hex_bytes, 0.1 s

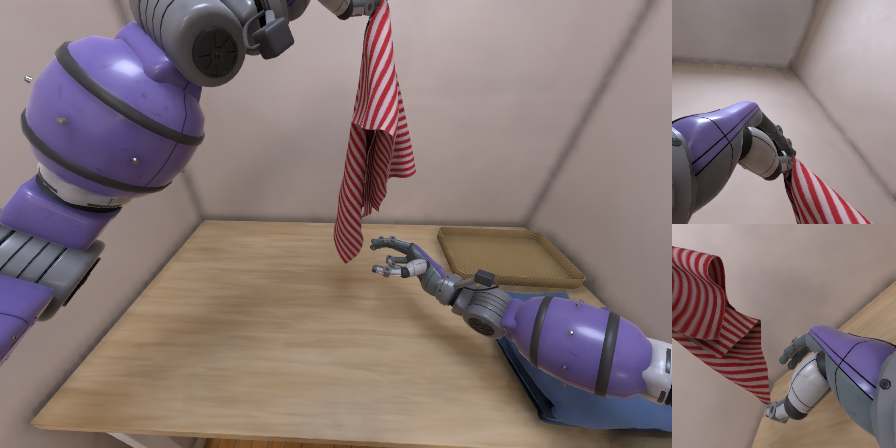R 91 357 380, -100 -3 8, 8 0 100, 60, tips 15 10 124, 24 84 125, 6 85 125, -10 40 66. L 49 -58 400, 73 31 62, -23 95 -20, 0, tips 16 -41 123, 24 -51 125, 7 -52 124, -10 -43 56. Base. Head 0 35. Camera 1342, 0 58 81, 100 0 0

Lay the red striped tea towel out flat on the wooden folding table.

7FD81584B8008008005FE800800800800800800800800800800800800800800800800800800FFF800800800800800800800800800800800800800800800800800
